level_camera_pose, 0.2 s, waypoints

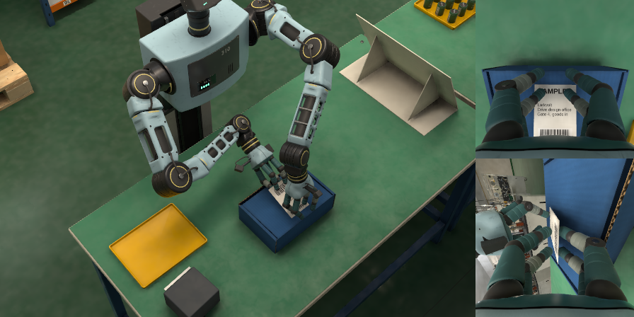R 109 1582 1102, 58 46 -67, -30 89 34, 7, tips 19 -12 131, 19 12 131, -19 12 131, -19 -11 131. L 179 1595 1021, 17 97 -19, -76 0 -65, 30, tips 18 23 131, 19 -23 131, -19 -23 131, -19 23 131. Base. Camera 2500, -1 80 61, 100 1 0
R527895526558546433470589534007t500500500i500500500m500500500r500500500 L545899505517597481424500435030t500500500i500500500m500500500r500500500 B500500500

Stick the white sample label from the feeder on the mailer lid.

R527895526558546433469589534010t500499500i500501500m500501501r500498500 L545899505517597481424500435029
